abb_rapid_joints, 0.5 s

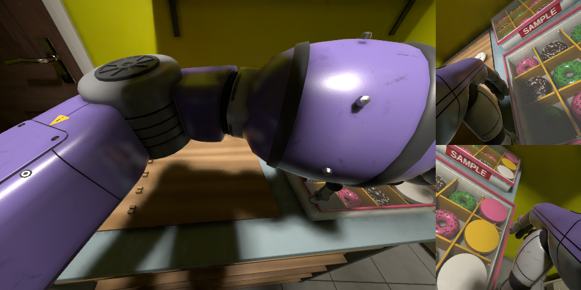R joints 116 112 -72 117 -90 58 -166, 408 -482 59, 0 1 -100, 100 -9 0, 91, tips 11 -4 124, 21 102 125, 4 102 125, -13 102 122. L joints 136 -19 -85 96 66 -112 116, 392 -203 64, 0 3 -100, -99 -14 0, 60, tips 6 -10 124, 19 -86 125, 6 -85 125, -10 -41 64. Torso joints 233. Base. Camera 221 -6 323, 76 -5 -65, -7 -100 0
T_ROB_R: MoveAbsJ [116.0,111.9,-71.7,117.1,-90.1,58.2,-166.4], vmax, fine, tool0;
T_ROB_R: g_MoveTo 91.0;
T_ROB_R: Set_thumb [11.4,-4.5,123.9];
T_ROB_R: Set_index [20.7,101.5,125.4];
T_ROB_R: Set_middle [3.8,101.6,125.3];
T_ROB_R: Set_ring [-12.8,101.8,121.8];
T_ROB_L: MoveAbsJ [136.5,-19.0,-84.6,95.7,66.3,-112.2,115.7], vmax, fine, tool0;
T_ROB_L: g_MoveTo 60.3;
T_ROB_L: Set_thumb [6.1,-10.3,123.7];
T_ROB_L: Set_index [19.3,-86.0,125.1];
T_ROB_L: Set_middle [5.9,-85.1,124.9];
T_ROB_L: Set_ring [-9.8,-40.7,64.3];
Set_torso [233.1];
Set_base [0.0,0.0,0.0];

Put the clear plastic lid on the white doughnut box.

T_ROB_R: MoveAbsJ [115.7,112.0,-72.3,118.1,-89.9,57.2,-166.1], vmax, fine, tool0;
T_ROB_R: g_MoveTo 87.8;
T_ROB_R: Set_thumb [22.5,-4.2,124.8];
T_ROB_R: Set_index [27.6,96.5,126.9];
T_ROB_R: Set_middle [3.8,101.8,125.2];
T_ROB_R: Set_ring [-12.7,101.4,121.7];
T_ROB_L: MoveAbsJ [135.9,-19.3,-84.9,95.7,65.5,-111.1,116.0], vmax, fine, tool0;
T_ROB_L: g_MoveTo 59.8;
T_ROB_L: Set_thumb [14.8,-9.8,123.8];
T_ROB_L: Set_index [23.8,-84.3,125.3];
T_ROB_L: Set_middle [6.0,-84.3,125.0];
T_ROB_L: Set_ring [-9.8,-40.7,64.4];
